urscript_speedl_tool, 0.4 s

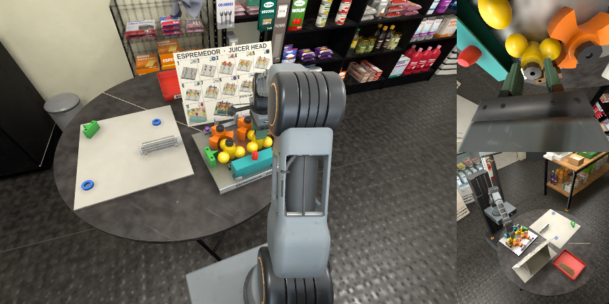R 110 549 580, 0 100 0, -21 0 98, 39. Base. Head -20 49. Camera 665, 0 75 66, 100 0 0

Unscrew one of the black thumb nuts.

speedl(in_tool([0.001, 0.001, -0.002, 0.01, 0.00, 2.03]), a=5)
rq_move(150)
set_base([0.000, 0.000, 0.000])
set_head([0.00, 0.00])
